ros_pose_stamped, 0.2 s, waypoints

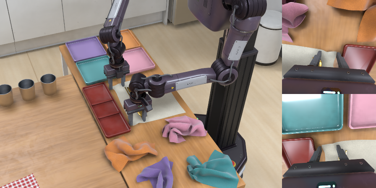R 457 -129 14, 0 -1 -100, -100 1 0, 50. L 463 122 15, 0 0 -100, 100 0 0, 50. Base. Camera 1023 1300 1339, -33 -67 -67, -91 42 3
right_pose: {position: {x: 0.4568, y: -0.1293, z: 0.0144}, orientation: {x: 0.704, y: -0.710, z: 0.004, w: 0.003}}
right_gripper: {position: 0.0498}
left_pose: {position: {x: 0.4633, y: 0.1222, z: 0.0153}, orientation: {x: -0.709, y: -0.705, z: 0.000, w: 0.001}}
left_gripper: {position: 0.0505}
base: {forward: 0.0000, left: 0.0000, turn_left: 0.000}

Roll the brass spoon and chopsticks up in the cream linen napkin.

right_pose: {position: {x: 0.4566, y: -0.1295, z: 0.0116}, orientation: {x: 0.704, y: -0.710, z: 0.004, w: 0.003}}
left_pose: {position: {x: 0.4631, y: 0.1219, z: 0.0117}, orientation: {x: -0.709, y: -0.705, z: 0.000, w: 0.001}}
base: {forward: -0.0001, left: -0.0001, turn_left: 0.000}
